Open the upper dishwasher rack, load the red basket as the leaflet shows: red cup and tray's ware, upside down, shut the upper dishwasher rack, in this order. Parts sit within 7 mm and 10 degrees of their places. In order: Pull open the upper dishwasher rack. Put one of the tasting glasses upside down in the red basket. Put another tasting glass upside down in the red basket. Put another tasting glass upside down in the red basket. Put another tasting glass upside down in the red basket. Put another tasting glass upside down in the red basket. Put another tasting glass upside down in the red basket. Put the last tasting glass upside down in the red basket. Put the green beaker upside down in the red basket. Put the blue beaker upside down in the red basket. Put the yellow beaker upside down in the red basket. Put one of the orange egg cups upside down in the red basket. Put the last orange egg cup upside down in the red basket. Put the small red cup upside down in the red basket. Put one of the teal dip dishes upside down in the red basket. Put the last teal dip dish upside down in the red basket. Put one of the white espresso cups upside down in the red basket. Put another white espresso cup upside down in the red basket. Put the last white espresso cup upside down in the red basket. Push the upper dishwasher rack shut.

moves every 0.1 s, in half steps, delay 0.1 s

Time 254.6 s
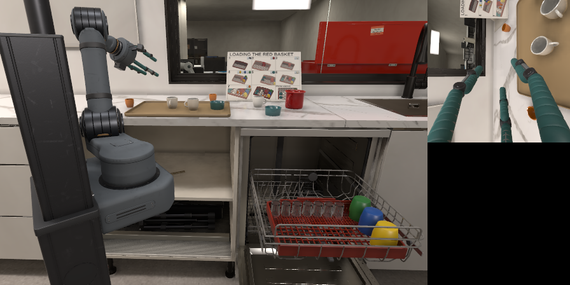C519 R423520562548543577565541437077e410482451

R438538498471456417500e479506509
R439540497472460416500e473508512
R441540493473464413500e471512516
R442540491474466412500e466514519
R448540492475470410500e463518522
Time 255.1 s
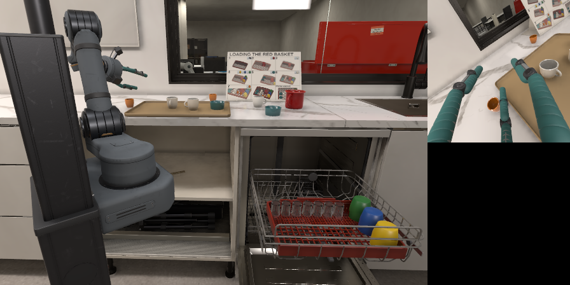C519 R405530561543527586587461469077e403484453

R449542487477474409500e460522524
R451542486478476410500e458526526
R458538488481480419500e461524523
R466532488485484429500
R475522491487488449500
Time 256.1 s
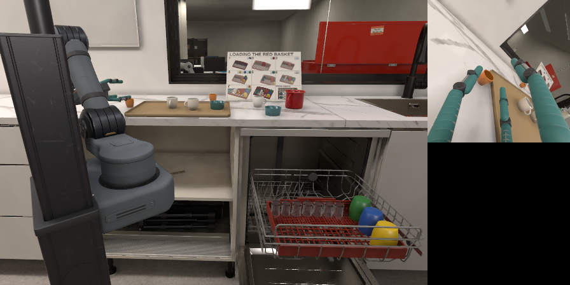C519 R388545556534507594502400506077e388493461

R501504504
R505510511500500500495
R509516521
R512522530499500501491
R513526534
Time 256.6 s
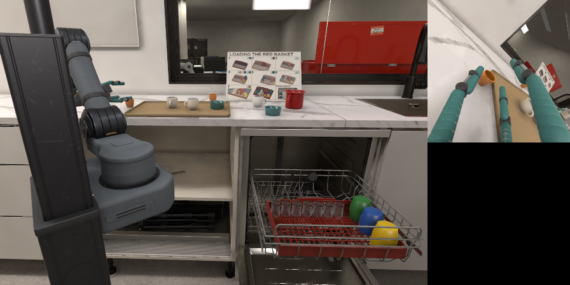C519 R389547559534507594502400506071e388494463

R513526534
R512524530500498500500
R508518523
R504510513
R501506507500500500460
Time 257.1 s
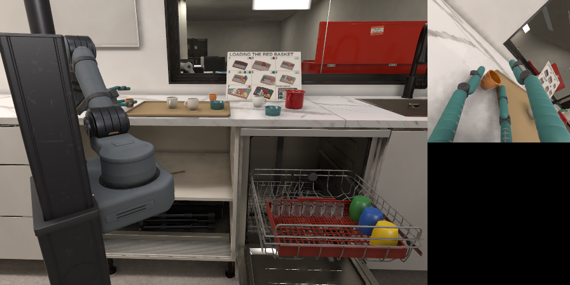C519 R392554567533507594503400507068e389499471

R500502503500500500460
R501502501500500500460
R501500501500500500460
R500500500500500500460
R499500499500500500460
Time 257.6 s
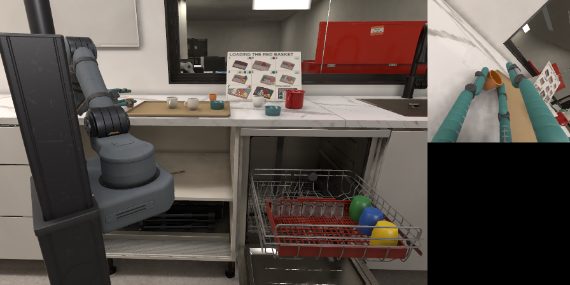C519 R392554568533507594503400507049e389500472

R499500499500500500460
R500500500500500500460
hold
hold
R500492500
R503480500
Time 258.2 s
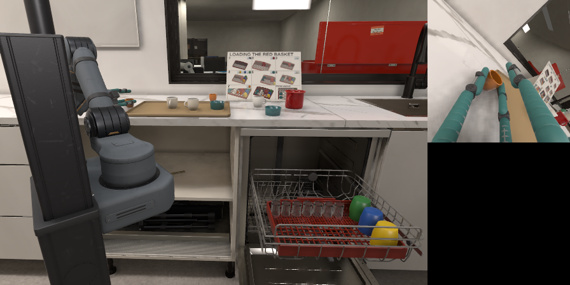C519 R392554568533507594503400507048e389500472

R510464499
R518452499
R518456499
R514468500
R506484500
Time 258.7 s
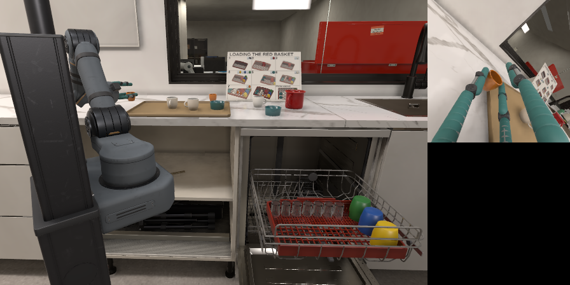C519 R395545568533508594503400507048e394494468

hold
R500500500
R500500500
hold
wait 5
R504498499501500510500
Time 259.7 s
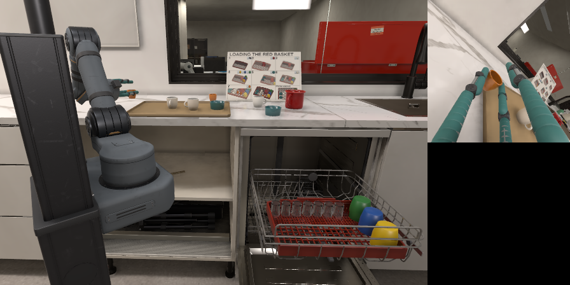C519 R396543568533507594503400507048e395493467

R510496496502502526500
R520494492506506547500
R529492489510508565500
R537490487511512581500
R546488484512516591500
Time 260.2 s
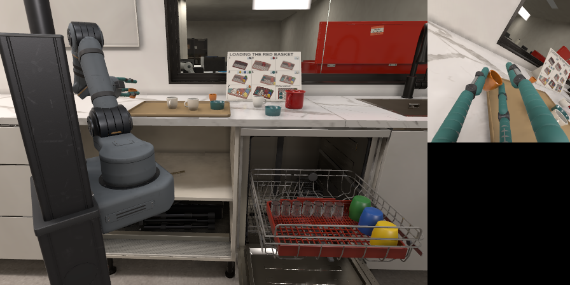C519 R400542566533514593535406502048e401489464

R549488481513520595500
R553490480513524595500
R557490479512528596500
R561490478510530595500
R566490476510534592500e558486453
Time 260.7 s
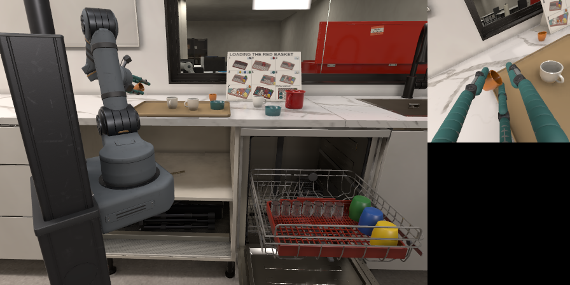C519 R414539561531533589593469479048e418481454

R571490476509538591500
R576492475508542589500
R583494474506546588500
R590496470506550585500
R594498468506552585500
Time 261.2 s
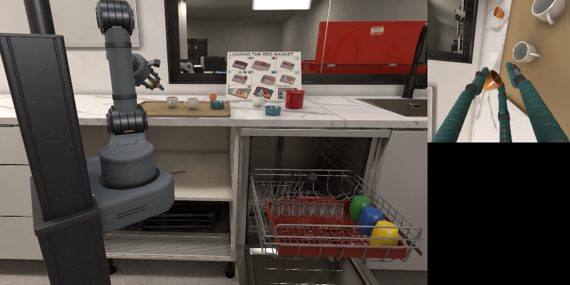C519 R434536555526551582569549447048e433479442

R601500467505554584500
R607504467504556579500
R613506468502560578500
R614510466501564576500
R614512466501566574500
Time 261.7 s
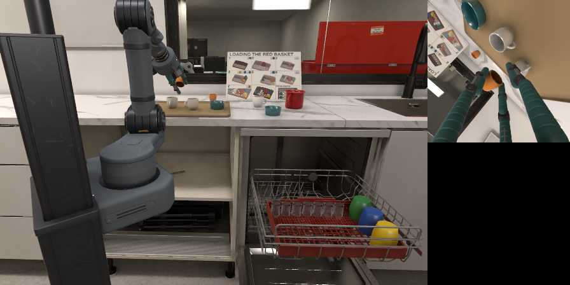C519 R462536546522567571484575436048e449479435

R613514468500568572500
R608516472498572568500
R607518473497574564500
R601518476497578561500
R597518477496580559500
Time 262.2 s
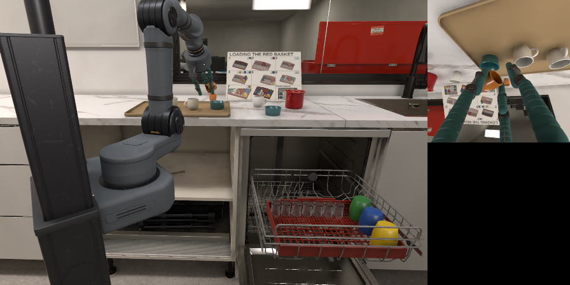C519 R493540538515581557411536473048e463479439

R591520480494582555500
R585522482493582551500
R578522484492584546500
R574520485490588545500
R570520486489588541500
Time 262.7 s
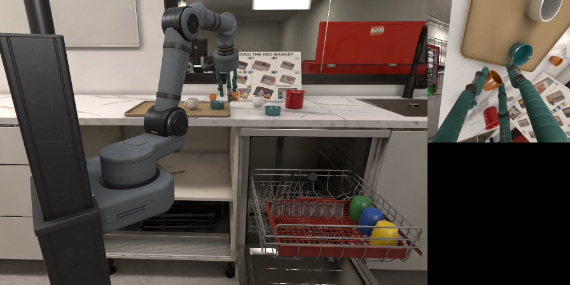C519 R517545533509591542413486548048e478482453

R565522488488588539500
R558522492488584534500
R550524494488576528500
R536526494491560520500
R524528496494540514500
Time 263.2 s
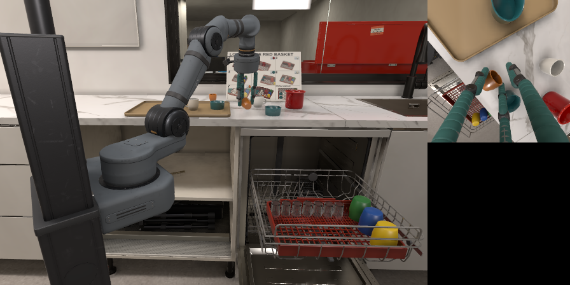C519 R534551529502597525482476595048e495494467

R513524499497522506500
R504520502499508501500
R499512501
R499508499500500500514
R500504500500500500512
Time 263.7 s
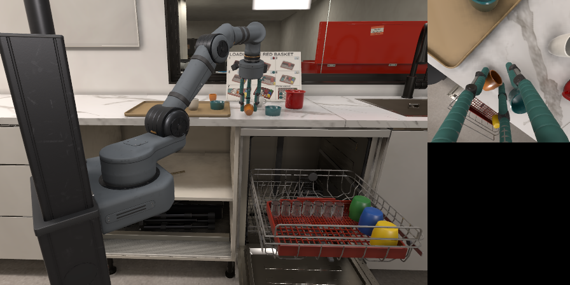C519 R537558529501598522503478598048e498498470

R500500500
hold
hold
hold
hold
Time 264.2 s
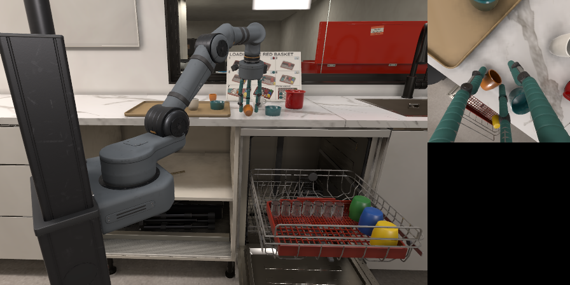C519 R537558529501598522503478598061e498498470

hold
R500494500
R500488497503502500500
R499480490507510502500
R498470480513520505500
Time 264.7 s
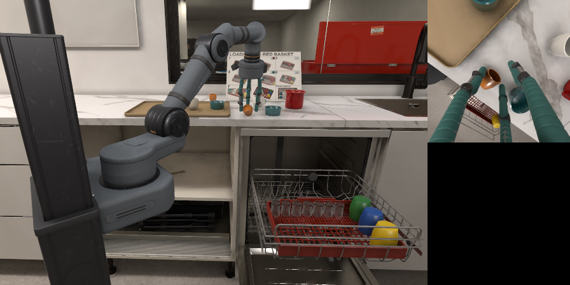C519 R538557529501597522504478597061e498497469

R497466470522536512500
R494466462532550519504
R493472455540560525500
R491480453544566532509
R491490453547566541500
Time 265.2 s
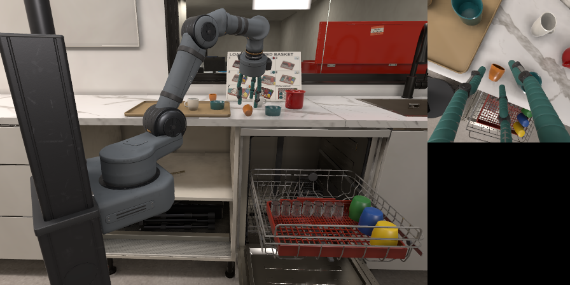C519 R537549520501589546543458580065e487485453

R493496457547562546507e457482452
R494500462547558552500
R494502467548552556509
R501504472548548559500
R506504478549542564500
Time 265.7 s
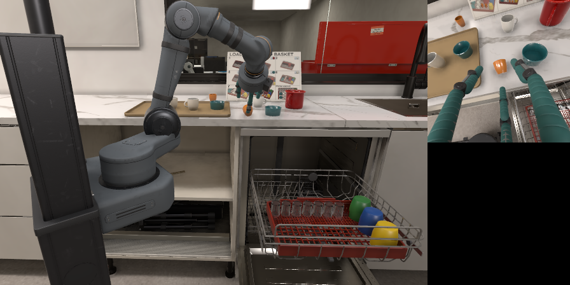C519 R535547509504561579592468521078e478481440

R509502486549534566500
R512502492549528569500
R516502496545520565500
R516500499538514555500
R510500502529508539500
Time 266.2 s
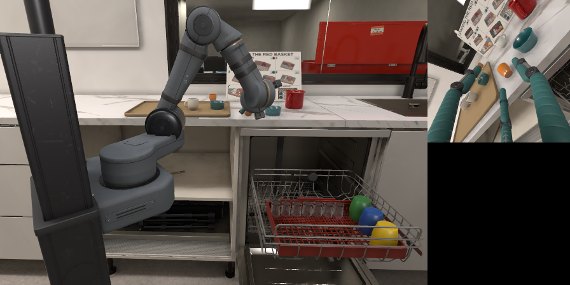C519 R537548505506522597595529487083e496486434

R504500502518504525500
R501500501508502512500
hold
hold
R498502504500498500500
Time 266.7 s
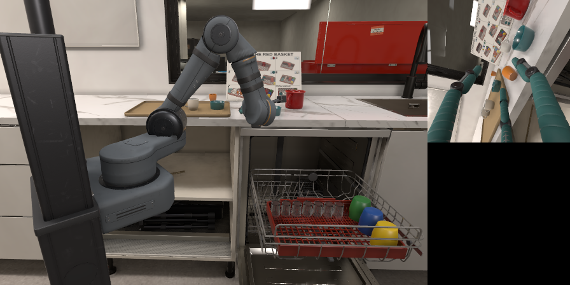C519 R539548505508508599586550489083e504490432

R497506508499496501489
R495512515497494500500
R494514520499492499480
R492518527500490500500
R492522530500490500485
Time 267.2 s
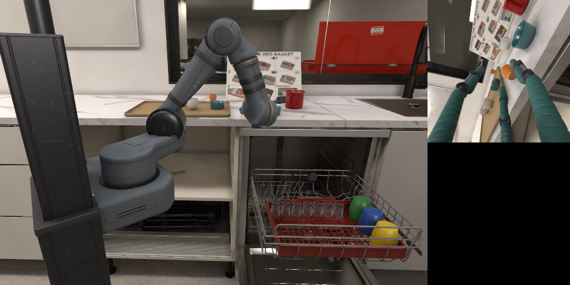C519 R538550508503509600586550493067e507492434

R494522531500492500500
R494522531500494500500
R495520527500496500500
R497516523
R498510513
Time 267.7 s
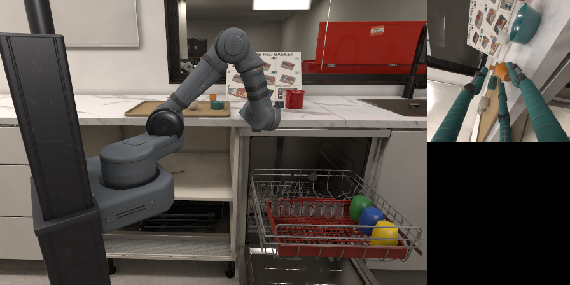C519 R536556517495509600587550500052e512497440

R500506506499500499460
R501504504499500499460
R500502503500500500460
R499500501500500500460
R500500500500500500490
